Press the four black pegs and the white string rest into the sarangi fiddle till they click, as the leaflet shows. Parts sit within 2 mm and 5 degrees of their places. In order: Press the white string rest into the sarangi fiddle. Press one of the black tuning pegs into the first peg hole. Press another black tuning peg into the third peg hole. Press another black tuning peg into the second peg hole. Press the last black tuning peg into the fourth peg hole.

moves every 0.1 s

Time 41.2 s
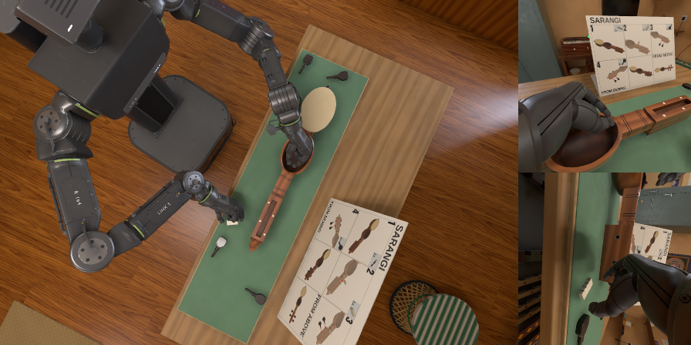C585 R477764235507568427600500509031t513510604i513571605m505536562r492534555l482533550e402695220 L524744277472577442410500543000t513468604i514453605m505463563r492466555l482467550e495747377

R499520498t500502500i500496500
R499514498t500504500m500501500
R499509498t500505500i500495500
Rt500505500i500495500
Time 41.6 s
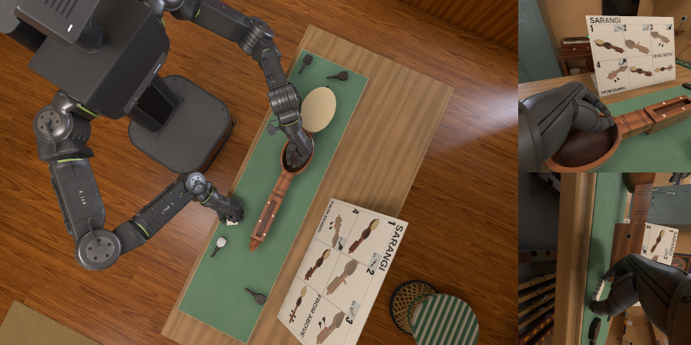C585 R477769234506568427600500509026t513513604i513566605m505537562r492534555l483533550e403698221 L524744277472577442410500543000t513468604i514453605m505463563r492466555l482467550e495747377

Rt500504500i500495500
R500502500
Rt501504500i501495500
Rt501504500i501494500
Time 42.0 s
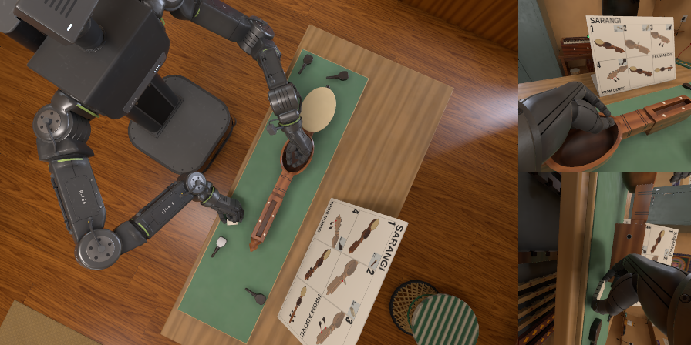C585 R477769234507568427600500509023t511515604i512564605m505537562r492534555l483533550e403698221 L524744278472576442410500543000t513468604i514453605m505463563r492466555l482467550e495747377

Rt501504500
Rt501505500i500494500
Ri501493500
Rt502501500i501497500
Rt502505499i502493499m500500499
Rt502510498i502488497m500500497r500500498l500500498
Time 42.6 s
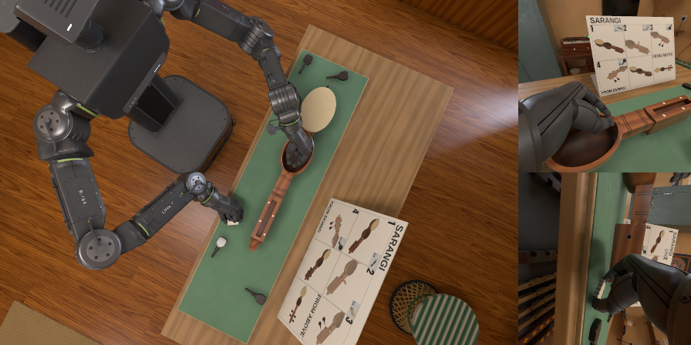C585 R477769234507568427600500509020t511518604i512564606m505537562r492534555l483533550e404698221 L524744277472576442410500543000t513468604i514453605m505463563r492466555l482467550e495747377

Rt502513497i502485497
Rm500500497r500500498l500500498
Rm500500497r500500498l500500498
R498501500r500500498
